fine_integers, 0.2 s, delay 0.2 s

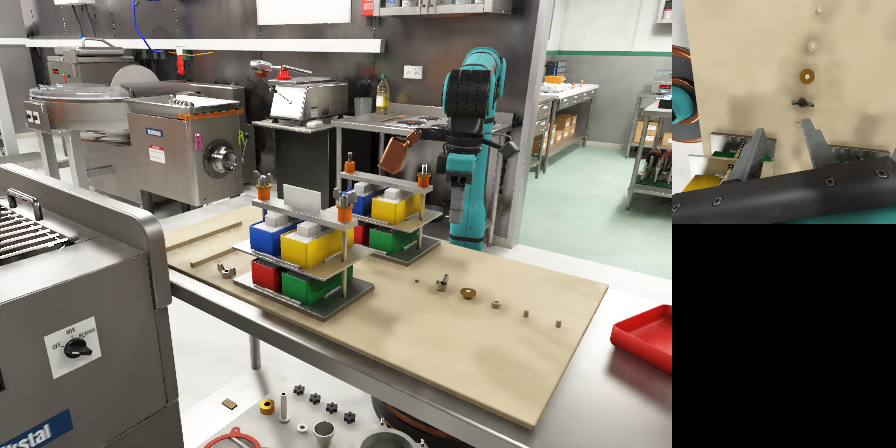R 641 18 163, 0 -1 -100, 100 5 0, 44. Base. Camera 1561 106 465, -88 -32 -34, -35 94 1
64056,1778,16295,21645,22751,-110,4385,0,0,0

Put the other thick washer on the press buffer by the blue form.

68931,5492,7001,21644,22747,-31,4385,1,1,0
